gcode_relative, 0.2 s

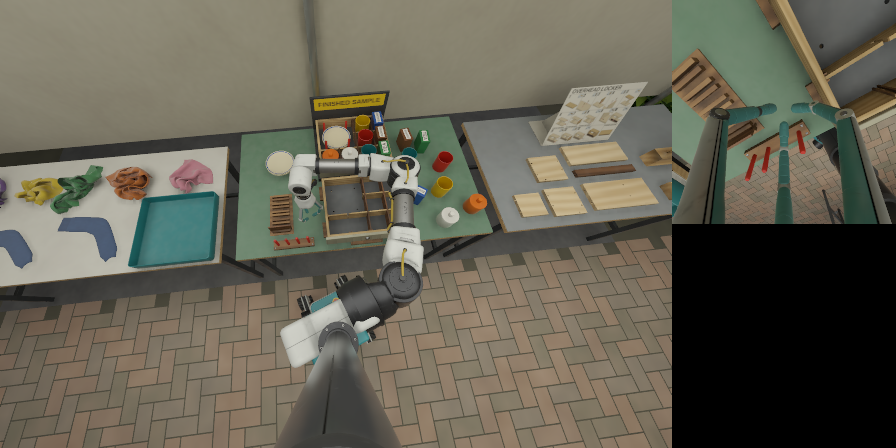R 477 -102 114, 0 1 -100, -99 -12 0, 26, tips 0 -20 200, 17 10 199, -16 10 199. Base. Camera 46 -33 1082, 32 -16 -93, -44 -90 0

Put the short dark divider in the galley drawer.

G91 G1 X8.4 Y45.5 Z-1.2 A-0.2 B0.1 C-6.6 S26.1
